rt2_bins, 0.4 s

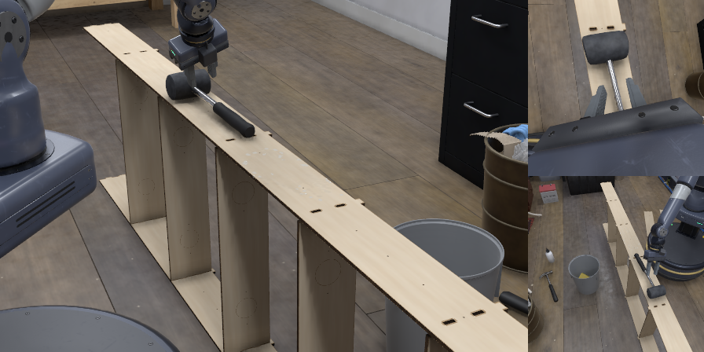R 696 0 571, 49 21 -84, 75 -59 29, 38. Camera -762 -752 1078, 84 36 -41, 38 -92 -1

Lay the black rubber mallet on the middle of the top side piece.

0 129 130 128 128 127 126 166
